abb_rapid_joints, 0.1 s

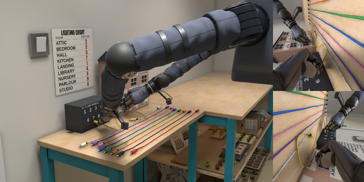R joints 74 26 -112 77 -23 -6 43, 658 -23 823, 79 9 -61, -10 99 1, 0, tips 13 43 124, 17 50 125, 6 45 63, -10 43 56, -22 42 51. L joints 70 48 -107 88 -35 -4 49, 628 189 814, 77 4 -64, -5 100 0, 0, tips 15 -37 124, 17 -53 126, 7 -44 67, -10 -40 60, -21 -40 54. Torso joints 704. Base. Camera -183 1057 1199, 57 -79 -21, -81 -58 -1
T_ROB_R: MoveAbsJ [74.2,25.9,-111.7,77.1,-23.2,-6.1,42.8], vmax, fine, tool0;
T_ROB_R: g_MoveTo 0.0;
T_ROB_R: Set_thumb [13.3,42.6,123.5];
T_ROB_R: Set_index [17.4,50.2,125.3];
T_ROB_R: Set_middle [6.4,45.2,62.6];
T_ROB_R: Set_ring [-10.2,43.0,56.0];
T_ROB_R: Set_little [-21.7,41.9,50.7];
T_ROB_L: MoveAbsJ [69.9,48.5,-107.1,87.9,-34.5,-3.6,49.0], vmax, fine, tool0;
T_ROB_L: g_MoveTo 0.0;
T_ROB_L: Set_thumb [15.0,-36.9,124.2];
T_ROB_L: Set_index [16.9,-53.0,126.0];
T_ROB_L: Set_middle [6.7,-43.6,67.5];
T_ROB_L: Set_ring [-9.9,-40.3,60.3];
T_ROB_L: Set_little [-21.2,-39.9,54.3];
Set_torso [704.0];
Set_base [0.0,0.0,0.0];

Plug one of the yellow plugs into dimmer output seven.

T_ROB_R: MoveAbsJ [74.2,25.9,-111.7,77.0,-23.2,-6.0,42.8], vmax, fine, tool0;
T_ROB_R: Set_thumb [18.3,66.3,112.1];
T_ROB_R: Set_index [21.5,25.0,112.5];
T_ROB_R: Set_middle [6.5,44.4,62.7];
T_ROB_R: Set_ring [-10.3,43.3,55.9];
T_ROB_R: Set_little [-21.1,41.4,51.3];
T_ROB_L: MoveAbsJ [70.2,48.3,-107.2,87.7,-34.4,-3.5,49.1], vmax, fine, tool0;
T_ROB_L: Set_thumb [16.1,-48.6,120.5];
T_ROB_L: Set_index [18.3,-40.9,120.8];
T_ROB_L: Set_middle [6.6,-43.6,64.5];
T_ROB_L: Set_ring [-9.9,-41.3,57.3];
T_ROB_L: Set_little [-21.2,-40.9,52.3];
